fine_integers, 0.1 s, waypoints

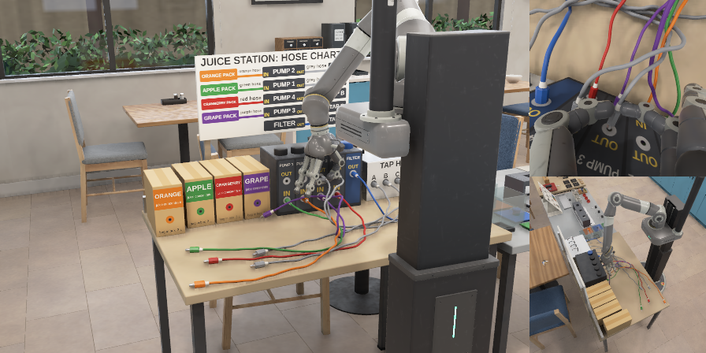R 552 22 922, 2 -14 -99, -30 94 -14, 7, tips 0 -17 157, 30 108 170, 0 13 160, -30 106 171. Base. Camera -1181 764 1508, 92 -28 -29, -30 -96 -2
55243,2217,92236,4721,-30951,2300,665,0,-1667,15692,3034,10809,17026,0,1327,15963,-3034,10619,17150,0,0,0

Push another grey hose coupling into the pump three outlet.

56064,2313,91998,4724,-31290,2415,0,0,-48,14767,3034,10847,17010,0,-1276,14284,-3034,10803,17059,12,0,1
